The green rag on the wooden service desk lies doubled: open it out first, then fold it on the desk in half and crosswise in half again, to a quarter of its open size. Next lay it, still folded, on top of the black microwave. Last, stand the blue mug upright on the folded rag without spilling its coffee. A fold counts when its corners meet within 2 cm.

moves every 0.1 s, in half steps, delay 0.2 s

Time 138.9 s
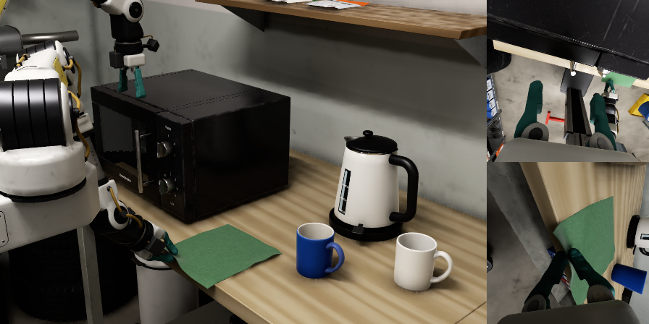C521 R460671546554571545555429545002e409557526 L432595608500600500564500423072e388504555

R528434517476502529500
R533442521473500532500
R536450524473498532500
R539458528473500532500
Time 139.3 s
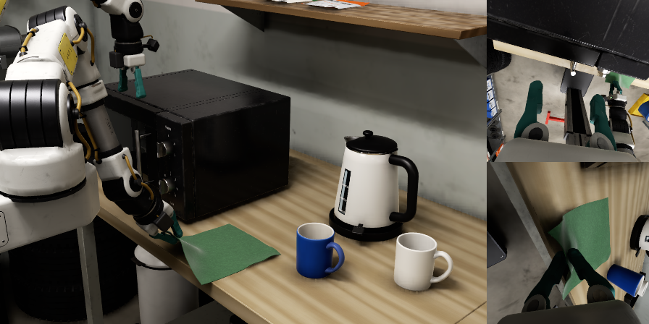C521 R464659549542584534566446553002e422538523 L432595608500600500564500423072e388504555

R540462530475500531500
R545470534475500533500
R552482539475500531500
R559498546476500529500
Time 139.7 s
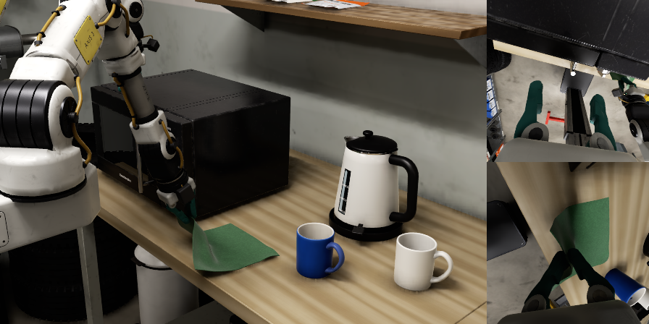C521 R471651555522596518575471560002e439531517 L432595608500600500564500423072e387504555

R562514549482498525500
R561534549490498515500
R558550544
R545556534504500495500
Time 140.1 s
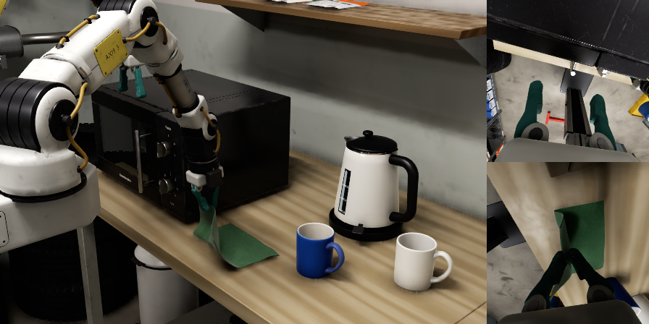C521 R483652565504600503577496563002e453545518 L432595608500600500564500423072e387504555

R533552525511500489500
R520544516511500487500
R512536509511500487513
R506518507
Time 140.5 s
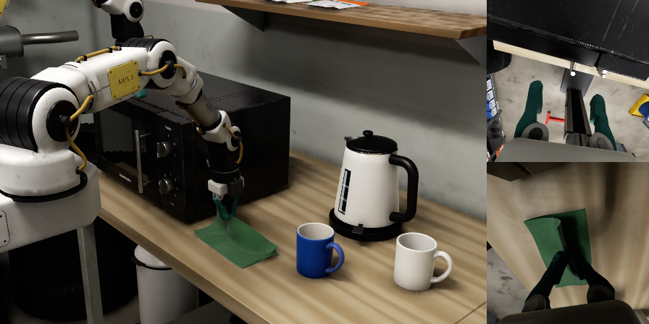C521 R491663572506600505577493563002e456560519 L432595608500600500564500423072e387504555

R505502504504500495528
R503492503
R504488501502500501533
R503470499
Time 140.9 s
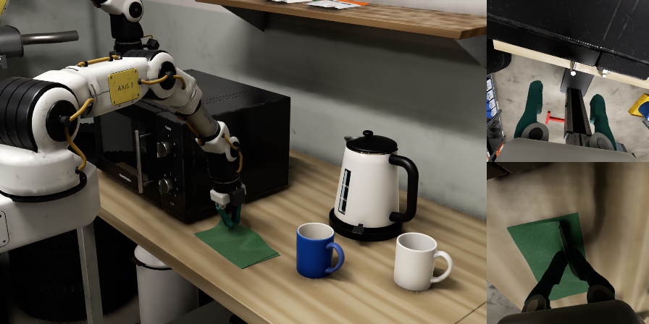C521 R493666573510599508577487563007e455562519 L432595608500600500564500423072e387504555

R499452497500500500505
R497438497
R497438497
R500458496
